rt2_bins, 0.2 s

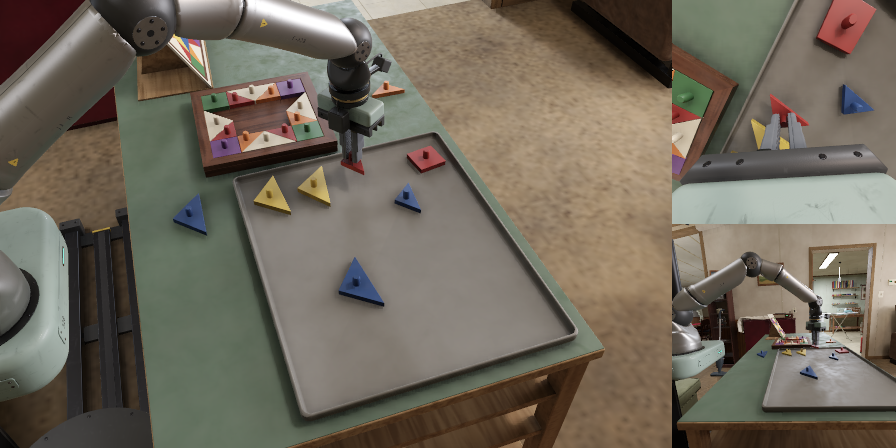R 660 186 63, 0 0 -100, 59 -81 0, 11. Base. Camera 395 -687 800, 18 68 -71, 95 -29 -5

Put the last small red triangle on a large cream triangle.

0 121 128 141 127 129 101 255 128 128 128
